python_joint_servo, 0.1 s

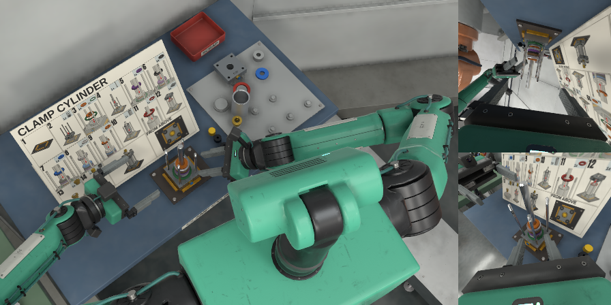R joints 38 48 -80 124 -164 34 34, 447 -36 87, 45 69 -57, 84 -54 0, 41. L joints 44 64 -84 113 -5 21 55, 464 134 138, 26 -94 -21, 96 26 0, 110. Torso joints 765. Base. Camera -90 230 1436, 36 -22 -91, -46 -89 4
right.servo_j([0.655, 0.830, -1.403, 2.165, -2.855, 0.592, 0.598])
right.gripper.move(0.041)
left.servo_j([0.761, 1.110, -1.463, 1.981, -0.090, 0.367, 0.953])
left.gripper.move(0.110)
torso.move(0.765)
base.move(0.000, 0.000, 0.000)

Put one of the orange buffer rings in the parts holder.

right.servo_j([0.648, 0.818, -1.392, 2.155, -2.847, 0.597, 0.586])
left.servo_j([0.761, 1.111, -1.463, 1.983, -0.090, 0.366, 0.953])
